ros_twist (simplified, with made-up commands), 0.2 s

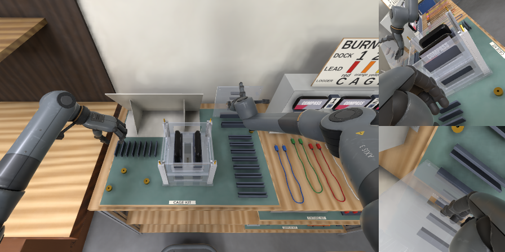R 794 -255 184, 100 -7 0, 0 0 -100, 96, tips 16 -12 121, 29 106 123, 6 107 125, -18 107 121. L 505 287 210, -1 0 -100, -17 99 0, 33, tips 17 -22 124, 26 -71 124, 6 -71 124, -15 -71 121. Base. Head -1 52. Camera 126 0 772, 62 -1 -78, -1 -100 0

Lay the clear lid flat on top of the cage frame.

right_twist: {linear: {x: 0.004, y: 0.001, z: 0.000}, angular: {x: 0.00, y: 0.00, z: 0.00}}
right_gripper: {position: 0.096}
right_thumb: {thumb_x: 0.000, thumb_y: 0.000, thumb_z: 0.000}
right_index: {index_x: 0.000, index_y: 0.000, index_z: 0.000}
right_middle: {middle_x: 0.000, middle_y: 0.000, middle_z: 0.000}
right_ring: {ring_x: 0.000, ring_y: 0.000, ring_z: 0.000}
left_twist: {linear: {x: 0.000, y: 0.000, z: 0.000}, angular: {x: 0.00, y: 0.00, z: 0.00}}
left_gripper: {position: 0.033}
left_thumb: {thumb_x: 0.000, thumb_y: 0.000, thumb_z: 0.000}
left_index: {index_x: 0.000, index_y: 0.000, index_z: 0.000}
left_middle: {middle_x: 0.000, middle_y: 0.000, middle_z: 0.000}
left_ring: {ring_x: 0.000, ring_y: 0.000, ring_z: 0.000}
cmd_vel: {linear: {x: 0.000, y: 0.000}, angular: {z: 0.00}}
head: {pan: 0.00, tilt: 0.00}
